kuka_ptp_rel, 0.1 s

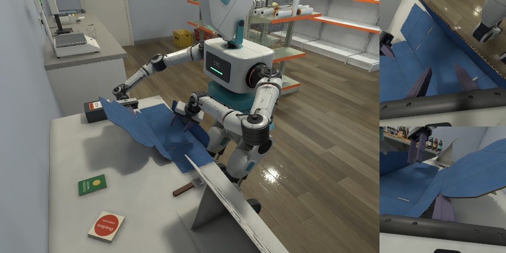R joints 68 42 -96 48 -10 82 -124, 529 -180 828, -6 97 -24, 99 10 14, 0. L joints 83 43 -94 130 71 -53 143, 360 0 846, 15 -54 -83, -75 48 -45, 64. Torso joints 291. Base. Camera 748 871 1522, -38 -72 -58, -88 47 -1

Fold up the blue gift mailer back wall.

R: PTP_REL {A1 -0.01, A2 -0.02, A3 0.00, A4 -0.06, A5 0.01, A6 0.04, A7 -0.01}
L: PTP_REL {A1 -1.36, A2 2.02, A3 0.31, A4 -0.16, A5 1.95, A6 2.37, A7 -0.91}
